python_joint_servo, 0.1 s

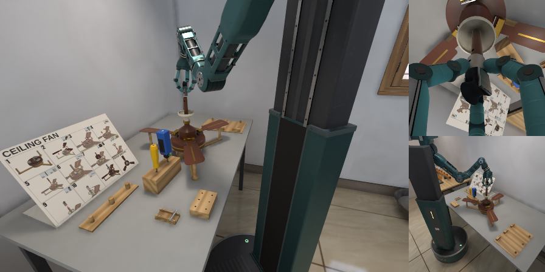R joints 82 37 96 -13 -99 -154, 140 -504 1080, 12 3 -99, 39 92 7, 21, tips 0 -19 151, 16 9 151, -16 9 151. Torso joints 776. Base. Camera 371 418 1249, -30 -86 -41, -94 34 -3
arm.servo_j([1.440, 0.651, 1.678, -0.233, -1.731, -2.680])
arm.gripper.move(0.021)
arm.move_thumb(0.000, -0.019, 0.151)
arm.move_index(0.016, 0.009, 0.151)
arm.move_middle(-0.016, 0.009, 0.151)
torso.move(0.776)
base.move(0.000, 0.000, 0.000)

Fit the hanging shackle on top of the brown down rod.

arm.servo_j([1.482, 0.647, 1.668, -0.163, -1.732, -2.641])
arm.gripper.move(0.006)
arm.move_thumb(0.000, 0.002, 0.138)
arm.move_index(-0.010, -0.007, 0.134)
arm.move_middle(0.010, -0.008, 0.133)
